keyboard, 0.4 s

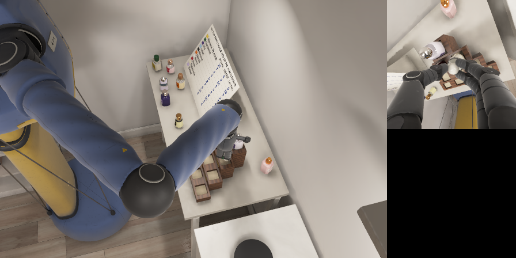R 147 1247 745, 11 97 24, -31 26 -91, 14, tips 0 -18 176, 15 18 178, -15 20 178. Base. Camera 1456, 1 83 55, 100 -1 0

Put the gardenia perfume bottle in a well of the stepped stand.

> a1 f13 x14
